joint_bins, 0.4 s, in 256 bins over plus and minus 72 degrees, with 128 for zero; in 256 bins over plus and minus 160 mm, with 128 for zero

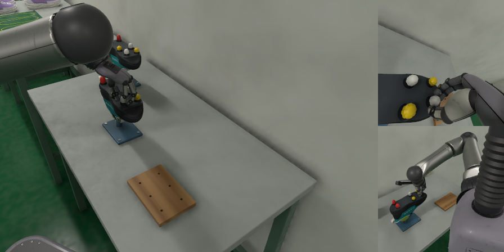R joints 150 68 22 135 71 96 -45, 370 -303 184, 0 1 -100, 20 -98 -1, 19, tips 12 23 105, 20 56 105, 5 55 106, -8 34 55. Torso joints 777. Base. Camera -194 -743 619, 73 31 -61, 40 -92 2

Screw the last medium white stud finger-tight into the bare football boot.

131 132 126 130 124 128 121 0 128 128 128 128 123 128 128 125 128 128 128 128 128 128 128 128
